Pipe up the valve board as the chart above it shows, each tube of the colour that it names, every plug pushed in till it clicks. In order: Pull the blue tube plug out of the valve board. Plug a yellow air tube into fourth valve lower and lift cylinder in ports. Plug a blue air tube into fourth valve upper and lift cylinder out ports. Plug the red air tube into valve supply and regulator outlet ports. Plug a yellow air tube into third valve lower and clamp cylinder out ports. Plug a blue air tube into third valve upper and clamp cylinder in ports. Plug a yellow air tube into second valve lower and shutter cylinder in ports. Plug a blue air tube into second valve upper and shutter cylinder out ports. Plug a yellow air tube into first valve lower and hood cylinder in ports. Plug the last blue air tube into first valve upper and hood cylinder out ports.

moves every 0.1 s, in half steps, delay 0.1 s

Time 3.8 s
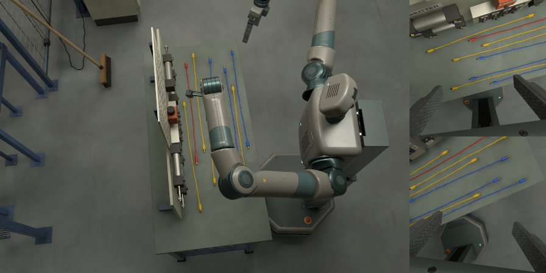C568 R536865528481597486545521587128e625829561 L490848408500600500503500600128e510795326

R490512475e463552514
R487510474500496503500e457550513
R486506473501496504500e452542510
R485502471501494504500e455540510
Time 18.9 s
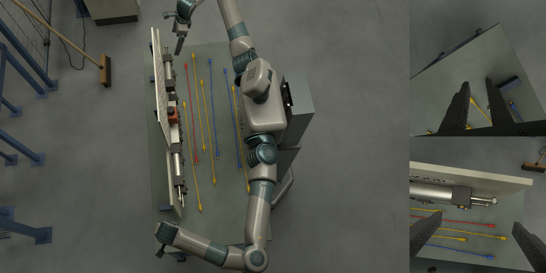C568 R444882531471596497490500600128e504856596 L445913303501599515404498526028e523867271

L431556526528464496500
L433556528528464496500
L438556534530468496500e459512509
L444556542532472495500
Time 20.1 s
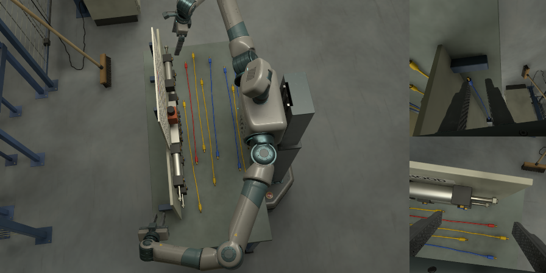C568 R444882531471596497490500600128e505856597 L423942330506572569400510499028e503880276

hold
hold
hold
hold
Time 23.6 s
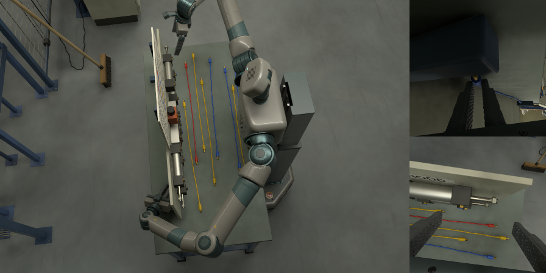C568 R444882531471596497490500600128e505856597 L432964372532553579405516527015e483897288

hold
L497490492498496501500e502488496
L492478486497494502500e502478493
L487466480497492502500e507472489
L485460478497490502500e513476487
L488460471495490504500
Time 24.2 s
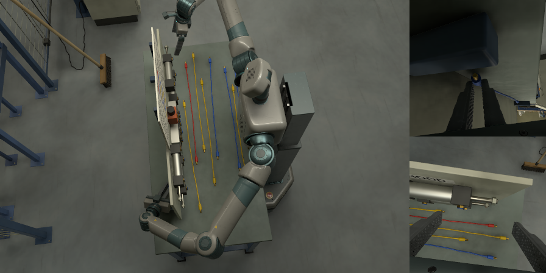C568 R444882531471596497490500600128e505856596 L430961370529554579404516524015e485893286

L488456466494488502500
L488450459494488502500
L486442450492484503500
L483432442491482505500
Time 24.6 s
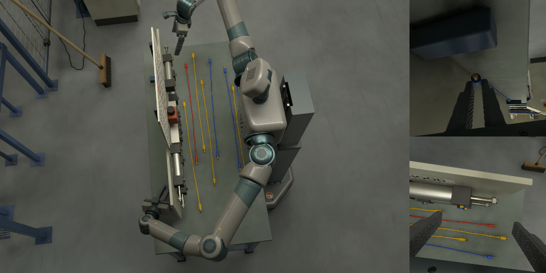C568 R444882531471596497490500600128e505856597 L428954364522557579403515517015e490888283

L481424434489480506500
L478416430489478506500
L480412429491478505500
Re497500500 L484406434492478506500e547456478
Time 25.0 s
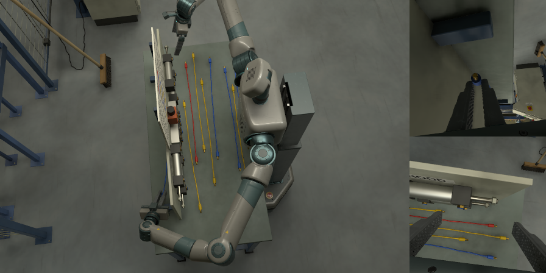C568 R444882531471596497490500600128e505856597 L425943355513562578401513506015e496883279

L488398436494478505500
L493390442495478507500
L496384447497480505500
L499382450497482505500
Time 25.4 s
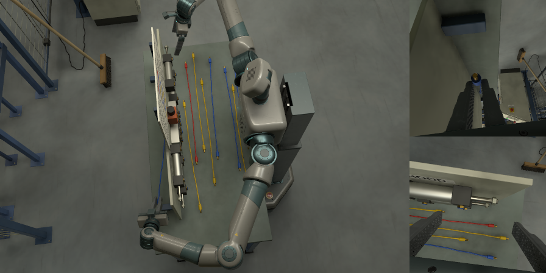C568 R444882531471596497490500600128e504856597 L422927344500565576401510492015e505876275

L498380453498482504500
L499378457499482506500
L502376463501482507500e531466494
L506372475502484506500
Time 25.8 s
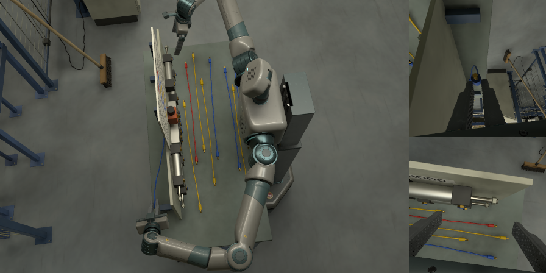C568 R444882531471596497490500600128e504856597 L422907336490566574402507481015e512871273

L510366487505486506500
L514364499508486507500
L516362508509488505500
L520362512511488507500
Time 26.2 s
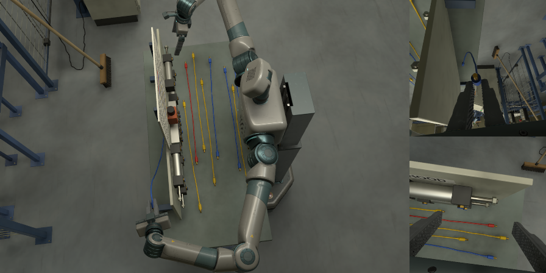C568 R444882531471596497490500600128e504856596 L422886333481565574404504472015e516866272

L521364514511488507500e511470501
L521370514509488505500e510468503
L520378512509490505500e504466505
L519392511508492504500
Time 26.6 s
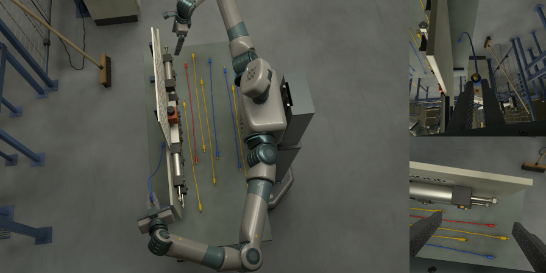C568 R444882531471596497490500600128e504856596 L425863334473560576406502465015e519861272

L515404509507492505500
L515414509507492505500
L516418510507492505500
L520422512505494503500
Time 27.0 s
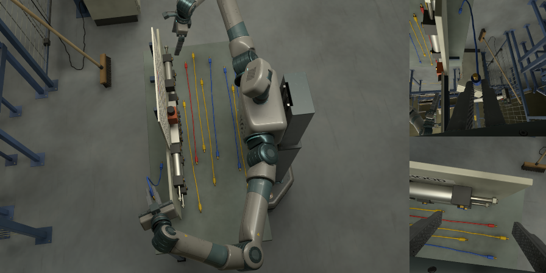C568 R444882531471596497490500600128e504856596 L428847336468556576408501461015e519857273

L518426514505494503500
L514436512
L511446507502496503500
L508460504
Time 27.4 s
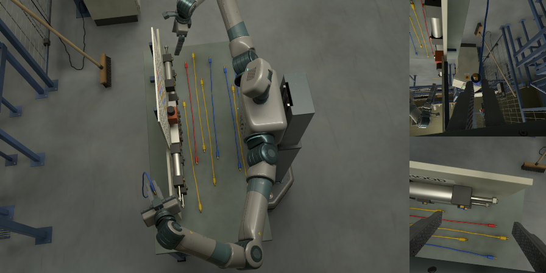C568 R444882531471596497490500600128e504856596 L430833338464553577410500457015e518852274

L507468502
L504472502e495482507
L503474500
L503474500
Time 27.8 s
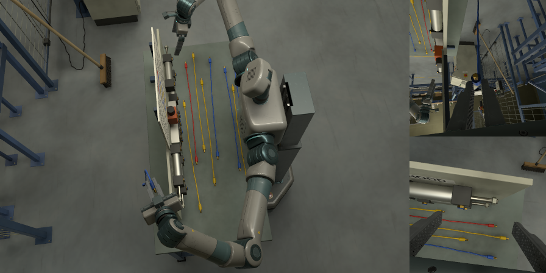C568 R444882531471596497490500600128e504856596 L431829338463553576410500457015e517851275

L503474500
L503472495501498502500
L506470488501494502500
L511468476501488502500
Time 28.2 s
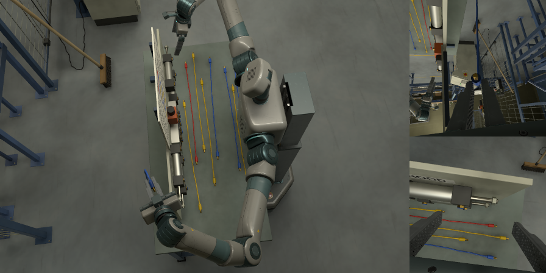C568 R444882531471596497490500600128e504856596 L431825338463553576410500456015e516848276

L513464464501484502500
L515464455501480502500
L517466454501478502500
L515472455501476502500
